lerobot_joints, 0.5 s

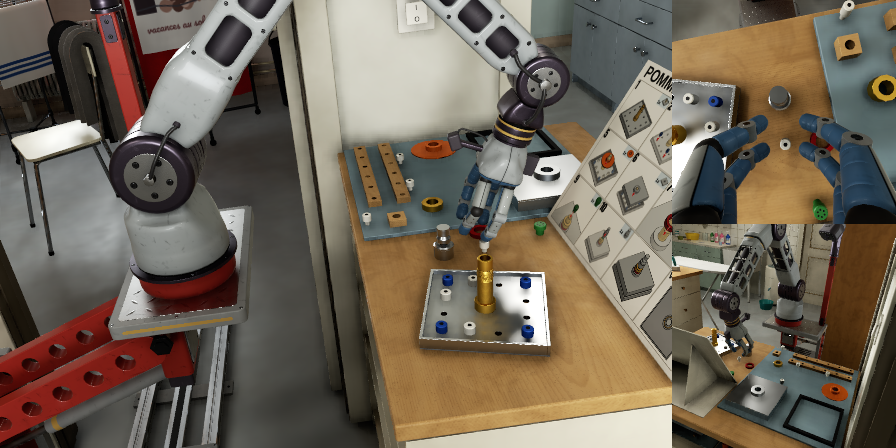R joints 4 36 101 2 64 -86, 761 -30 59, -35 5 -93, 17 99 -1, 34, tips 18 -25 146, 18 25 147, -18 25 147, -18 -25 147. Torso joints 403. Base. Camera 520 -952 600, 2 87 -48, 99 -8 -11
{"j1.pos": 4.3, "j2.pos": 36.0, "j3.pos": 101.2, "j4.pos": 1.7, "j5.pos": 63.6, "j6.pos": -85.6, "grip.pos": 27, "thumb_x.pos": 18.4, "thumb_y.pos": -24.9, "thumb_z.pos": 146.4, "index_x.pos": 18.4, "index_y.pos": 25.1, "index_z.pos": 146.6, "middle_x.pos": -18.4, "middle_y.pos": 25.4, "middle_z.pos": 146.6, "ring_x.pos": -18.4, "ring_y.pos": -25.3, "ring_z.pos": 146.9, "t1.pos": 402.9, "forward.pos": 0.0, "left.pos": 0.0, "turn_left.pos": 0.0}

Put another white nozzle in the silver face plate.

{"j1.pos": 4.4, "j2.pos": 36.5, "j3.pos": 101.7, "j4.pos": 2.0, "j5.pos": 62.2, "j6.pos": -86.2, "grip.pos": 25, "thumb_x.pos": 18.4, "thumb_y.pos": -23.3, "thumb_z.pos": 146.4, "index_x.pos": 18.4, "index_y.pos": 22.9, "index_z.pos": 146.7, "middle_x.pos": -18.4, "middle_y.pos": 23.7, "middle_z.pos": 146.6, "ring_x.pos": -18.4, "ring_y.pos": -23.1, "ring_z.pos": 146.9, "t1.pos": 402.9, "forward.pos": 0.1, "left.pos": 0.1, "turn_left.pos": 0.0}
